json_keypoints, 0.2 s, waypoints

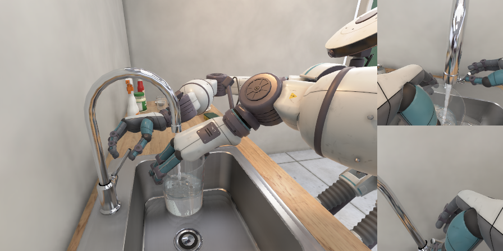R 937 51 126, 39 79 -48, 92 -37 14, 34, tips 20 29 153, 30 83 155, 6 83 155. L 783 146 121, 24 -50 -83, -91 -42 0, 119, tips 21 13 152, 29 -132 152, 5 -124 156. Camera 827 574 393, -14 -92 -36, -99 17 -3
{"right": {"points": [890.2, -42.9, 183.1, 912.8, 61.3, 122.0, 961.9, 41.4, 129.6], "thumb": [19.9, 28.7, 153.2], "index": [30.1, 82.7, 154.8], "middle": [5.8, 82.8, 154.5]}, "left": {"points": [754.3, 206.9, 221.0, 719.8, 117.1, 121.2, 845.8, 175.7, 121.6], "thumb": [21.1, 13.2, 151.8], "index": [29.4, -131.9, 152.0], "middle": [5.4, -124.2, 155.6]}}

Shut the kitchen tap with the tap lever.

{"right": {"points": [924.7, -43.2, 200.3, 948.0, 58.7, 138.0, 985.1, 43.8, 140.4], "thumb": [21.8, 33.7, 153.2], "index": [30.0, 82.2, 154.9], "middle": [5.9, 82.5, 154.7]}, "left": {"points": [753.8, 207.6, 223.0, 725.2, 120.5, 123.2, 839.3, 173.6, 123.6], "thumb": [20.4, -17.2, 157.0], "index": [27.5, -112.0, 156.8], "middle": [8.3, -102.9, 155.0]}}
